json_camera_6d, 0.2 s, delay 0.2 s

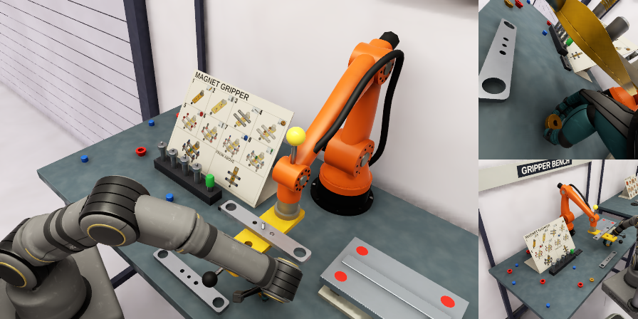R 56 302 875, -1 80 60, -3 -60 80, 22, tips 13 21 104, 18 55 105, 3 55 105. Base. Camera 782, 1 -80 -60
{"arm": {"position": [0.056, 0.302, 0.875], "rotation": [-0.999, 0.008, -0.033, -0.032, -0.600, 0.799], "gripper": 0.022, "thumb": [0.013, 0.021, 0.104], "index": [0.018, 0.055, 0.105], "middle": [0.003, 0.055, 0.105]}, "base": [0.000, 0.000, 0.000]}

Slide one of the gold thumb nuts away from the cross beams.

{"arm": {"position": [0.075, 0.322, 0.838], "rotation": [-1.000, 0.003, -0.026, -0.023, -0.600, 0.800], "gripper": 0.008, "thumb": [0.014, 0.032, 0.101], "index": [0.017, 0.048, 0.103], "middle": [0.004, 0.052, 0.104]}, "base": [0.000, 0.000, 0.000]}
